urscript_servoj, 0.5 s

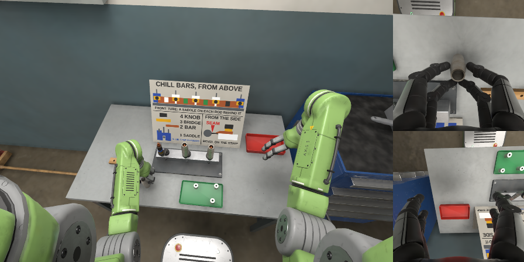R joints 15 -30 93 54 111 158 7, 439 -291 1042, 0 0 -100, 0 100 0, 126, tips 18 -74 147, 18 74 147, -18 74 147, -18 -74 147. L joints 14 -29 48 73 143 113 39, 386 272 814, 0 0 -100, 0 100 0, 29, tips 19 22 146, 18 -23 146, -18 -9 146, -18 7 147. Torso joints 796. Base. Head 5 55. Camera 104 6 1632, 57 5 -82, 9 -100 0
servoj([0.2560, -0.5318, 1.6175, 0.9461, 1.9399, 2.7581, 0.1137]) # right
rq_move(0) # right
set_thumb([0.018, -0.074, 0.147]) # right
set_index([0.018, 0.074, 0.147]) # right
set_middle([-0.018, 0.074, 0.147]) # right
set_ring([-0.018, -0.074, 0.147]) # right
servoj([0.2383, -0.5070, 0.8459, 1.2750, 2.4913, 1.9780, 0.6862]) # left
rq_move(196) # left
set_thumb([0.019, 0.022, 0.146]) # left
set_index([0.018, -0.023, 0.146]) # left
set_middle([-0.018, -0.009, 0.146]) # left
set_ring([-0.018, 0.007, 0.147]) # left
set_torso([0.796])
set_base([0.000, 0.000, 0.0000])
set_head([0.0871, 0.9600])

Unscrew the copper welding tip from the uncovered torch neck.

servoj([0.2383, -0.5073, 0.8455, 1.2756, 2.4917, 1.9772, 0.6867]) # left
rq_move(158) # left
set_thumb([0.019, 0.031, 0.146]) # left
set_index([0.018, -0.032, 0.146]) # left
set_middle([-0.018, -0.030, 0.147]) # left
set_ring([-0.018, 0.031, 0.146]) # left
set_base([0.000, 0.000, 0.0002])
set_head([0.0891, 0.9599])
